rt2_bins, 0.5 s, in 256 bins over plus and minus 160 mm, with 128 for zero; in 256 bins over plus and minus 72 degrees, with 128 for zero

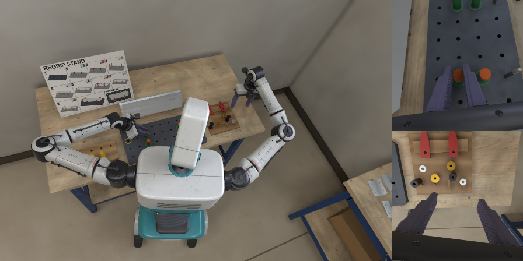R 519 -337 188, 0 0 -100, 18 -98 0, 77. L 388 167 50, 25 -51 -82, -90 -44 0, 21. Base. Camera -293 88 1328, 48 -14 -87, -1 -99 15

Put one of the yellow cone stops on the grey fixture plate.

0 128 128 128 128 128 128 102 128 129 136 128 128 128 184 128 128 128
